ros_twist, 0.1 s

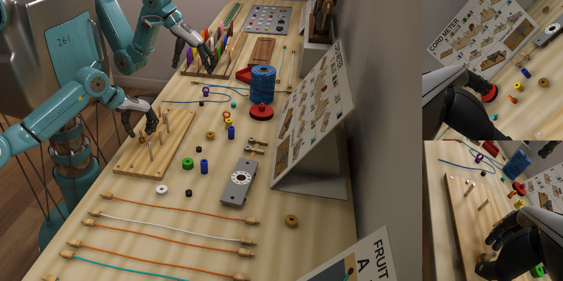R 341 -59 50, 0 0 -100, 69 72 0, 31, tips 16 24 125, 21 69 126, 4 70 125. L 437 142 181, 0 0 -100, -100 0 0, 96, tips 15 12 123, 21 -106 124, 4 -106 125. Base. Camera 814 -808 643, -26 77 -59, 95 31 -1

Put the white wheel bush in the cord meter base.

right_twist: {linear: {x: 0.006, y: 0.004, z: 0.129}, angular: {x: 0.00, y: 0.00, z: 0.00}}
right_gripper: {position: 0.030}
right_thumb: {thumb_x: 0.000, thumb_y: 0.000, thumb_z: 0.000}
right_index: {index_x: 0.000, index_y: 0.000, index_z: 0.000}
right_middle: {middle_x: 0.000, middle_y: 0.000, middle_z: 0.000}
left_twist: {linear: {x: 0.000, y: 0.000, z: 0.000}, angular: {x: 0.00, y: 0.00, z: 0.00}}
left_gripper: {position: 0.096}
left_thumb: {thumb_x: 0.000, thumb_y: 0.000, thumb_z: 0.000}
left_index: {index_x: 0.000, index_y: 0.000, index_z: 0.000}
left_middle: {middle_x: 0.000, middle_y: 0.000, middle_z: 0.000}
cmd_vel: {linear: {x: 0.000, y: 0.000}, angular: {z: 0.00}}
